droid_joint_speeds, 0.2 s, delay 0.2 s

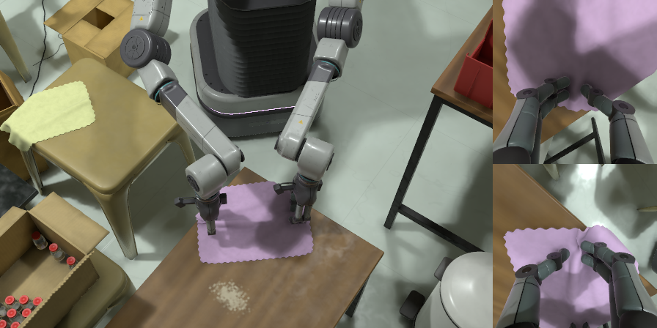R joints 82 23 -58 61 53 -86 -148, 809 -257 467, 1 0 -100, -100 3 -1, 16, tips 0 -16 145, 12 17 146, -12 17 146. L joints 81 -17 -32 36 21 -78 33, 815 -33 469, 9 -18 -98, -100 -3 -9, 15, tips 0 17 145, 12 -15 147, -12 -15 147. Torso joints 21. Camera 1572 -267 1925, -54 7 -84, 15 99 -1

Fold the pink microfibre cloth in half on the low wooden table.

[0.00, 0.00, 0.00, 0.00, 0.00, 0.00, 0.00, 0.97, 0.000, 0.011, 0.000, 0.000, -0.011, 0.000, 0.000, -0.011, 0.000, 0.04, -0.02, -0.01, -0.09, 0.02, 0.05, -0.01, 0.98, 0.000, -0.011, 0.000, 0.000, 0.013, 0.000, 0.000, 0.013, 0.000, 0.000]
